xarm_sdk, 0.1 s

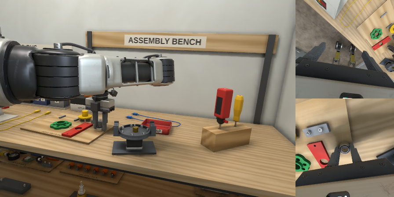R 421 -303 878, 0 0 -100, -54 -84 0, 31. L 455 98 1138, 0 0 -100, 0 -100 0, 110. Base. Camera -356 -295 1176, 94 -26 -22, -25 -97 5
right.set_servo_cartesian([420.6, -303.0, 878.4, -179.9, 0.1, -32.9])
right.set_gripper_position(236)
left.set_servo_cartesian([454.9, 98.3, 1138.1, 180.0, 0.0, 0.0])
left.set_gripper_position(850)
base.move(0.0, 0.0, 0.0)

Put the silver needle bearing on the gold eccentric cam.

right.set_servo_cartesian([420.6, -303.0, 892.4, -179.9, 0.1, -32.9])
right.set_gripper_position(2)
base.move(-0.2, 0.0, 0.0)
